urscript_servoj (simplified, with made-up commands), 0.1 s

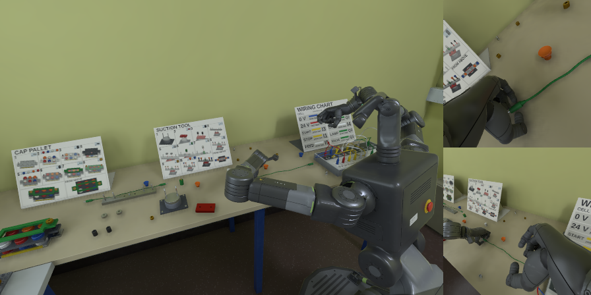R joints 118 68 -60 128 -80 73 -98, 416 -146 1069, 0 64 -77, 100 0 0, 18, tips 17 23 106, 17 71 107, 6 43 74, -10 41 66, -21 39 59. L joints 111 44 -107 103 62 -52 56, 598 155 775, 1 0 -100, -96 26 -1, 11, tips 17 -28 106, 18 -65 107, 6 -44 74, -10 -40 66, -21 -39 59. Torso joints 141. Base. Camera -174 780 1496, 77 -44 -46, -53 -85 -6
right: servoj([2.0577, 1.1835, -1.0411, 2.2265, -1.4001, 1.2698, -1.7135])
right: rq_move(206)
right: set_thumb([0.017, 0.023, 0.106])
right: set_index([0.017, 0.071, 0.107])
right: set_middle([0.006, 0.043, 0.074])
right: set_ring([-0.010, 0.041, 0.066])
right: set_little([-0.021, 0.039, 0.059])
left: servoj([1.9427, 0.7661, -1.8711, 1.7921, 1.0851, -0.9112, 0.9799])
left: rq_move(227)
left: set_thumb([0.017, -0.028, 0.106])
left: set_index([0.018, -0.065, 0.107])
left: set_middle([0.006, -0.044, 0.074])
left: set_ring([-0.010, -0.040, 0.066])
left: set_little([-0.021, -0.039, 0.059])
set_torso([0.141])
set_base([0.000, 0.000, 0.0000])

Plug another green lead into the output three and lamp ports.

right: servoj([2.0586, 1.1828, -1.0405, 2.2258, -1.3995, 1.2706, -1.7134])
right: set_middle([0.006, 0.044, 0.073])
left: servoj([1.9415, 0.7653, -1.8724, 1.7911, 1.0850, -0.9114, 0.9791])
left: rq_move(237)
left: set_thumb([0.018, -0.032, 0.107])
left: set_index([0.018, -0.062, 0.108])
left: set_middle([0.007, -0.044, 0.074])
left: set_ring([-0.010, -0.041, 0.065])
set_base([0.000, 0.000, 0.0002])
